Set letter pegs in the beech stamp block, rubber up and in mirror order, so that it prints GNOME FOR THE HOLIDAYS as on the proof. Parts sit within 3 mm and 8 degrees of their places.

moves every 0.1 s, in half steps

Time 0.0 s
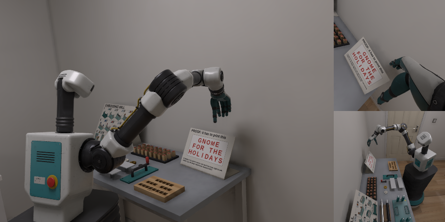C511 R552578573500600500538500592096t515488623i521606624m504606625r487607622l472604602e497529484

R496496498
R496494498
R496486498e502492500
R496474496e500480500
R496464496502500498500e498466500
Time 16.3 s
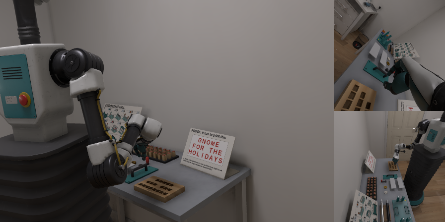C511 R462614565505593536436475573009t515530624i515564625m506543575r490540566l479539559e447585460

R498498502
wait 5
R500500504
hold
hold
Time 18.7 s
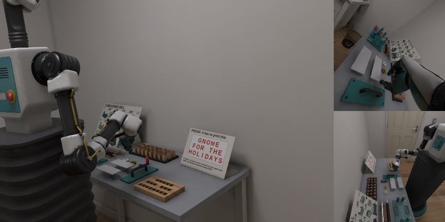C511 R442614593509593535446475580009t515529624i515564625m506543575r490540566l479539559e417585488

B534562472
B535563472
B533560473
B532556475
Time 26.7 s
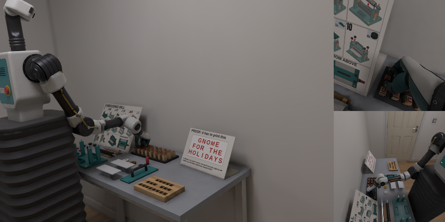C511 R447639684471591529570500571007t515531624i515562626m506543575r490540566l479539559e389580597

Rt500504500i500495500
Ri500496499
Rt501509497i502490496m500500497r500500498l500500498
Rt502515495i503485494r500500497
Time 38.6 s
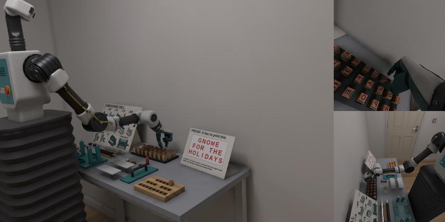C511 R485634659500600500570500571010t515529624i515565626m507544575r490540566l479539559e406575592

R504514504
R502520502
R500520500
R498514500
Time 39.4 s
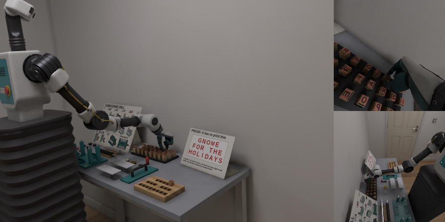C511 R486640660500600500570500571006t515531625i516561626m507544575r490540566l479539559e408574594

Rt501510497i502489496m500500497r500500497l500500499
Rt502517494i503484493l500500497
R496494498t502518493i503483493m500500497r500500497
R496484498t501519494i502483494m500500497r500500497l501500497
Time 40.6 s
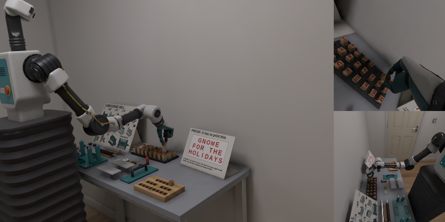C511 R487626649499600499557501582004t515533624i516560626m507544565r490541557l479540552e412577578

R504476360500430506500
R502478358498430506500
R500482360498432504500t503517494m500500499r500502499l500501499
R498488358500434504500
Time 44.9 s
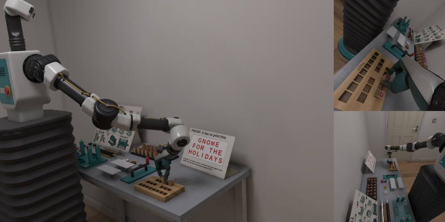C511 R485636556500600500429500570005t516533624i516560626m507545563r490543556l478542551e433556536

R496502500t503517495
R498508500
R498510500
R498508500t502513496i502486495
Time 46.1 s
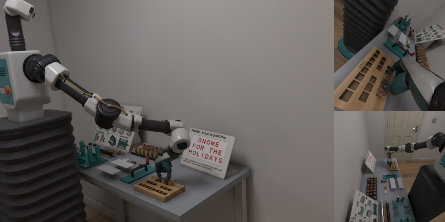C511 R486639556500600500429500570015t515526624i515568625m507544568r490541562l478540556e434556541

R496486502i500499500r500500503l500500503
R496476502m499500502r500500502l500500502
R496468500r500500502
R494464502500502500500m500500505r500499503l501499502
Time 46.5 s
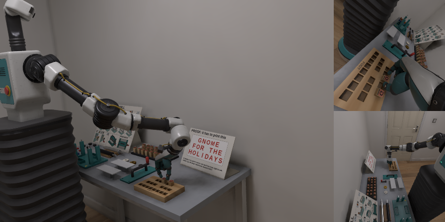C511 R486635556500600500429500570014t515527624i515567625m506544570r490541565l478540558e434556537

R491464520498508502500t500504499i500496499m500500504r500500501
R489466544496514502500t500502500i500497500r500500501
R485470582496526504500t500505499i501495499r500500499
R480474611494536506500t501510497i502490497m500500497r500500497l500500498
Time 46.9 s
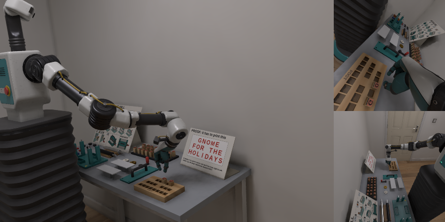C511 R484630566498600497438501578007t516531623i516562624m506544574r490540565l479539559e431554530

R478480633494542508500t500501500i500498500m500500501r500499500l500501500
R476484641494546508500t500504499i500496499m500500499r500500499l500500499
R475486643496548508500t499496501i499504501m500500502r500500502l500500501
R474488641496548506500t499495502i499505502
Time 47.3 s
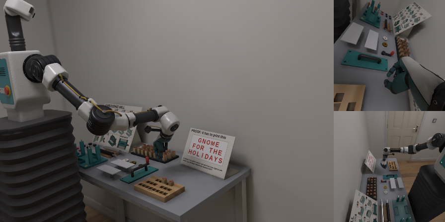C511 R480627590492600495461502592002t516535623i516559624m506543573r490540565l479539559e428561535

R472490639498550506500i499506502
R470492639500552506500t500497501
R468494637500554506500
R466496639500556506500
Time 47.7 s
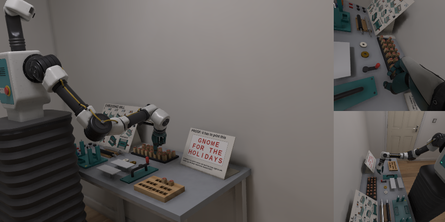C511 R475626616486599497493502600010t515529624i515564626m506544574r490540566l479539559e421572548

R464498639502558504500
R462502637502560502500
R460506633502560502500
R460510633504562502500
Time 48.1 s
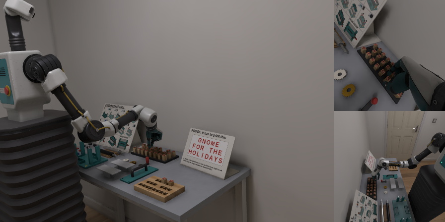C511 R467627644483598504533501594010t515529624i515565626m506544574r490540566l479539559e408581568

R460516629504560502500
R460520621504558502500
R467522595502544500500
R476524565502532500500
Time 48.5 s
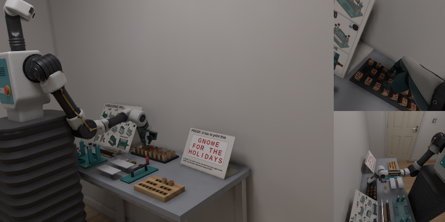C511 R461630667484598513565500576010t515529624i515565626m506544574r490540566l479539559e393582589

R489522532
R494518510500506500500
hold
hold
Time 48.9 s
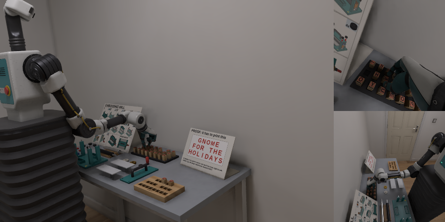C511 R459634671485598515570500571010t515529624i515565626m506544574r490540566l479539559e392581593

R498498500
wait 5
R498498498
hold
R498498498
hold
hold
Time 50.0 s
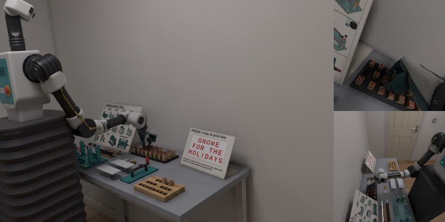C511 R460635671485598515570500571010t515529624i515565626m506544574r490540566l479539559e392581593

hold
hold
R498496500
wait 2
R500504504
R502514506
R500520506
R498520502
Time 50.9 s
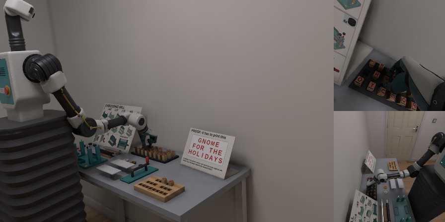C511 R460637672485598514570500571010t515529624i515565626m506544574r490540566l479539559e393580594

R498512500
R498506500t500506500i500495500
hold
Rt500506500i501494500
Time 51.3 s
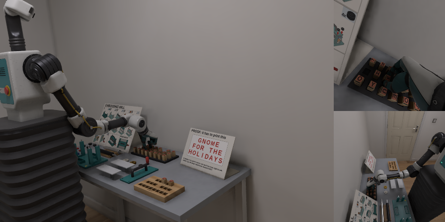C511 R460640672485598515570500571006t515532625i515562626m506544574r490540566l479539559e393580594

Rt500504499i501495499
Rt501510496i502489496m500500497r500500498l500500498
Rt502517494i503484494r500500497l501500497
R496496500t502518494i503484494m500500497r500500497
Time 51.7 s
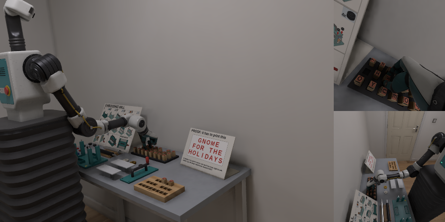C511 R460640672485598515570500571005t515532624i516560626m506544572r490540564l479539558e393580594

R496486500t502518494i502483494m500500497r500500497l501501497
R496472500m500500497r500500497
R498454500m500500497r500500497l500500498
R498444496m500500497r500500497l500500498
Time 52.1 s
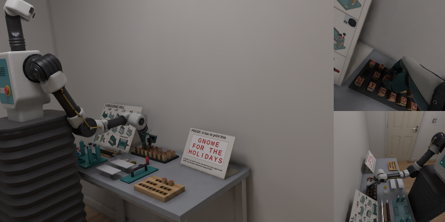C511 R460635672485598515570500571004t515533624i515560626m506544569r490540561l479540554e392580594

R503448482500492500500
R507458462500482500500m500500497r500501497l500501498
R516464428498466502500
R521466401498452502500m500500497
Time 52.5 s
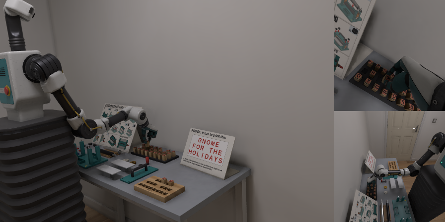C511 R462627665483598513562500578004t515533624i515560626m507544565r490541557l479541552e395582587

R526472379498442504500m500501498r499501499l500501499
R526478375498438504500
R526482371498438504500
R524484371498438504500m500500499r500502499
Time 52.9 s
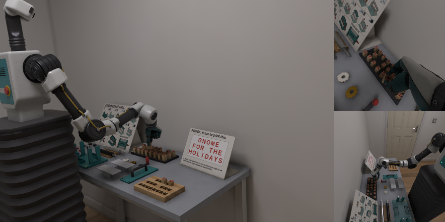C511 R466623644479598504532502595005t515533624i515560626m507545563r490541556l478542551e411580566

R522488371498440504500
R520492371498442502500
R520496369500444502500
R518498369500446502500
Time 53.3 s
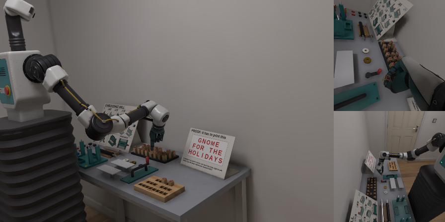C511 R471622616479598493488504599005t515533624i515560626m507545562r490543556l478542551e423570549

R518500367502448502500
R516502368502450502500
R514504366502450500500
R512506368502452500500
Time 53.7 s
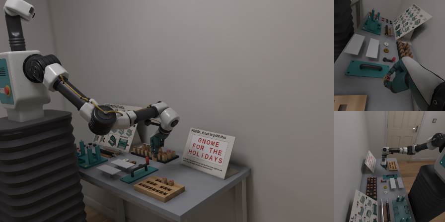C511 R475623590482598488455503589005t515533624i515560626m507545562r490543556l478542551e429562538

R512510372504454502500
R510512382504458502500
R507518408502468502500
R504520438500478500500
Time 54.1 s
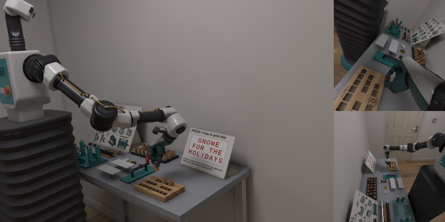C511 R478626567485598486432500574005t515533624i515560626m507545562r490543556l478542551e432557535

R499522470
R496518490
hold
R498502502
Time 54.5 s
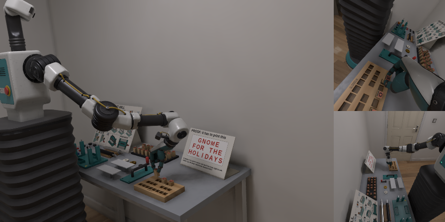C511 R478630563485598485429500570005t515533624i515560626m507545562r490543556l478542551e432558538

hold
hold
hold
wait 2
R496494502
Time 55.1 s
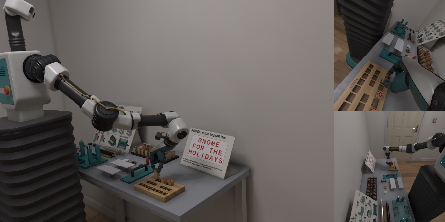C511 R478630563485598485429500570005t515533624i515560626m507545562r490543556l478542551e432558538

hold
hold
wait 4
R496502502
R496508504
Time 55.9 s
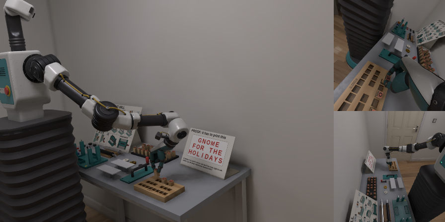C511 R478630563485598485429500571005t515533624i515560626m507545562r490543556l478542551e432558538

R496512504
R498510500
R498510498
R496510500
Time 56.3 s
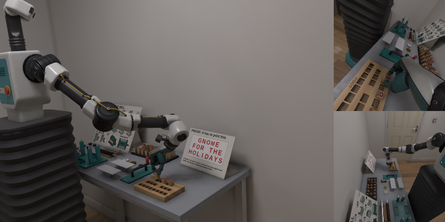C511 R478633563485598485429500571005t515533624i515560626m507545562r490543556l478542551e432559541

R496508502
R496504504
R496504504
R496504502
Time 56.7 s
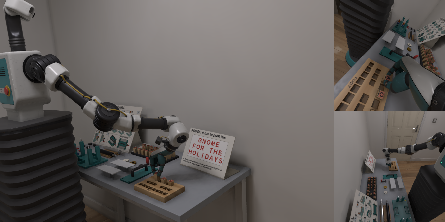C511 R478635564485598485429500571005t515533624i515560626m507545562r490543556l478542551e432560543

R496502502
hold
hold
hold
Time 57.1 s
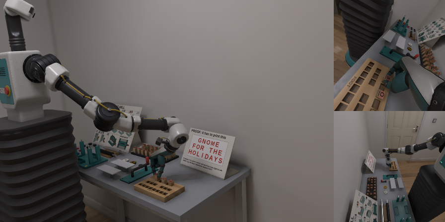C511 R478636564485598485429500571005t515533624i515560626m507545562r490543556l478542551e432560544

hold
R496502500
R498508500
R498512500
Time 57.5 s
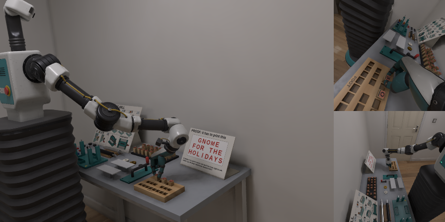C511 R478637564485598485429500571005t515533624i515560626m507545562r490543556l478542551e433560546

R498508500t501513496i502487495
R496504500500498500500t501504499i501496499
Rt500499500i500501500
Rt500497500i500503500
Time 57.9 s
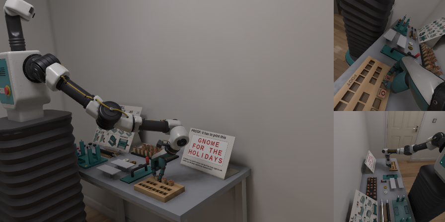C511 R478639564485598485429500570006t516532624i516561626m507545562r490543556l478542551e434560549

Rt499496500i499505500
Rt499495500i499506500m500499505r500498504l501498502
Rt500497500i500504500r500499504l500498505
Ri500501500m500499508r500498507l501498505
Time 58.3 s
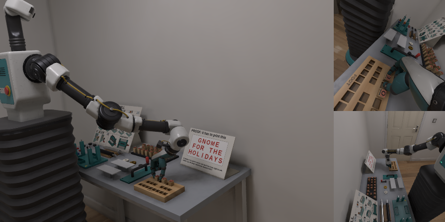C511 R478639564485598485429500570014t515527624i515568626m507544566r490542559l479540553e433560549

R496492500r500500504l500499502
R496484500m499501504r500501503l500500502
R498474500m499500502r500500502l500500502
R496468500m500500502r500500502
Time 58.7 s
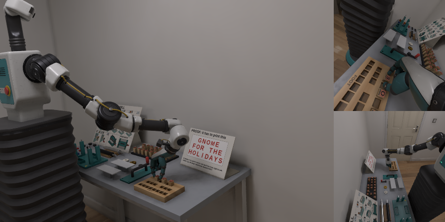C511 R478637564485598485428500570014t515527624i515567626m506544572r490542564l478539557e433560547

R496466502500504500500t500501500i500498500m500500502r500499502l501500502
R498464514498512498500t501506499i501493499r500499501
R501466530498526498500t500501500i500498500r500499501
R506470552496544496500t500506499i500494499r500499500
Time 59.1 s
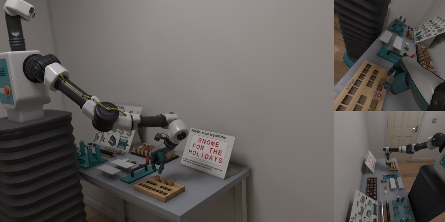C511 R478631566485598485434501575008t516530624i516563625m506543574r490540566l479539559e432559539

R510476572494562496500t499499500i499502500m500500501r500500501l500500501
R511480584492572496500
R511484586492576496500
R513488584492578496500i500501500
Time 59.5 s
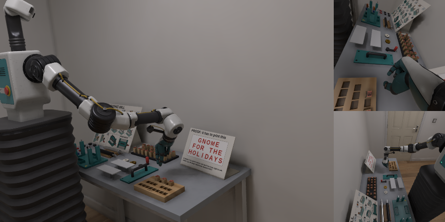C511 R481628581481597487473507596010t515529624i515564625m506544575r490540566l479539560e429559533

R513492584494578498500
R513494584496580498500
R511496580496580498500
R512496578496580498500
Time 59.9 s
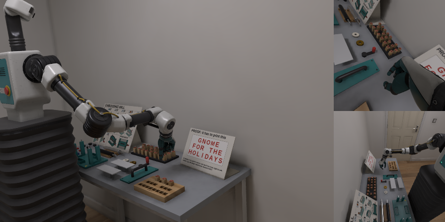C511 R483627597477597494525512596010t515529624i515564625m506544575r490540567l479539560e424564533

R508498576498580498500
R508496574498580498500
R504498570500580498500
R504498568500580496500
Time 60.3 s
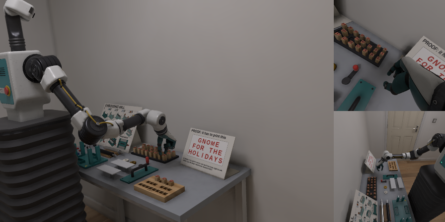C511 R485627610477597504566513574010t515529624i515564625m506544575r490540567l479539560e416574542

R500500566500582494500
R498500566500582494500
R496502564500582494500
R496504564500582492500
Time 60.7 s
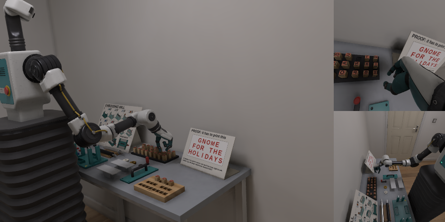C511 R486627624486597518597510523010t515529624i515564625m506544575r490540567l479539560e405582560

R494504562498582492500
R492506562496582492500
R490506564496582492500
R490508566496580490500
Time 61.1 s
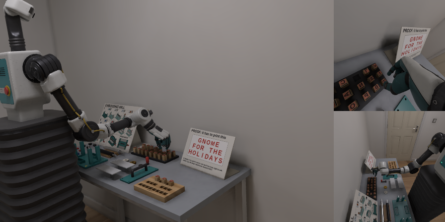C511 R485629636501598521595506469010t515529624i515564625m506544575r490540567l479539560e398582583

R490512562496576492500
R492514550496560494500
R493518534496542496500
R495516516498522496500
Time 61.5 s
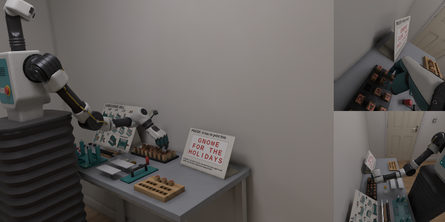C511 R485632646513598516574501433010t515529624i515564625m506544575r490540567l479539560e400574601

R496512506
R496506500
R496500500500500500500
hold
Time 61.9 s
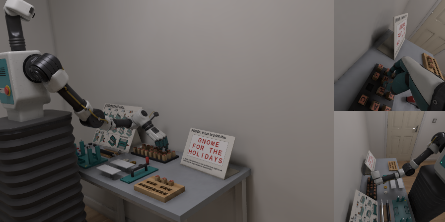C511 R485634647515598515571500430010t515529624i515564625m506544575r490540567l479539560e401572603

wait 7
R498496498
hold
hold
hold
hold
hold
hold
R498506500
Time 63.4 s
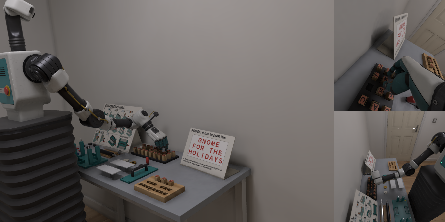C511 R485634646515598515571500430010t515529624i515564625m506544575r490540567l479539560e401572603

R500516498
R500520498
R498518498
R498512502
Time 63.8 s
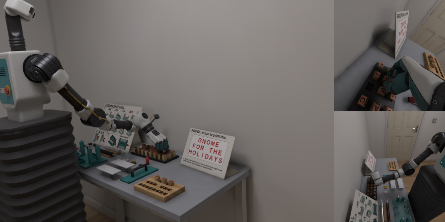C511 R485638646515598515571500430010t515529624i515564625m506544575r490540567l479539560e402571604

R498506500t500504500i500496500
hold
Ri500496500
Rt500501500
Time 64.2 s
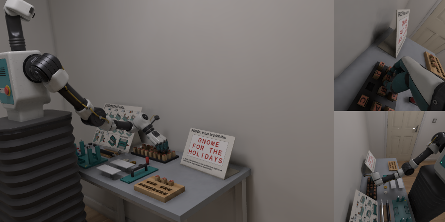C511 R485640646515598515571500430007t515531624i515562626m506543575r490540567l479539560e403571604

Rt501508498i501492498m500500498r500500498l500500498
Rt501514495i502486495m500500497r500500497
R496496500t502517494i503485494m500500497r500500497l501500497
R498486500t502517495i503484494m500500497r500500497
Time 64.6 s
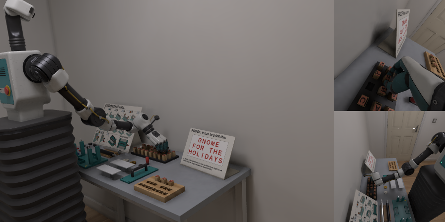C511 R485640646515598515571500430005t515532624i516560625m506544572r490540564l479539558e402571604

R498472502m500500497r500500497l501501497
R498454500m500500497r500500497
R496444496500498500500m500500497r500500497l500500498
R503440478500490500500m500500497r500500497l500500498
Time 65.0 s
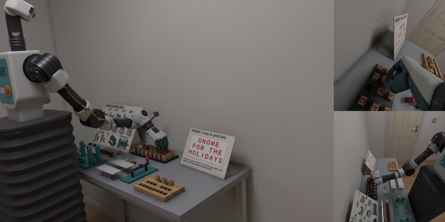C511 R485634646515598515571500430004t515533624i516560625m506544569r490540561l479540555e401573603

R511442458500476500500
R522444429500462500500m500500497r500501498l500501498
R527444409500450500500
R525448411500452500500
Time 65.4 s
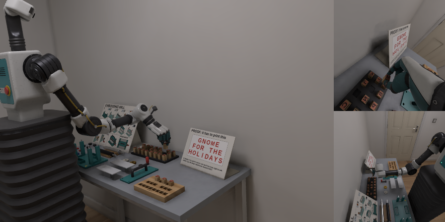C511 R489622634511598518585500448004t515533624i516560625m506544565r491541558l479541552e400580587

R516458432500460500500m500501498r499501499l500501499
R507474462500476500500
hold
Rr500501499
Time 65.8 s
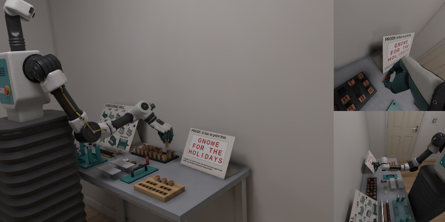C511 R491617625507598520594500465005t515533624i516560625m507545563r490542557l478542551e402583574

hold
hold
B500501499
B500510494
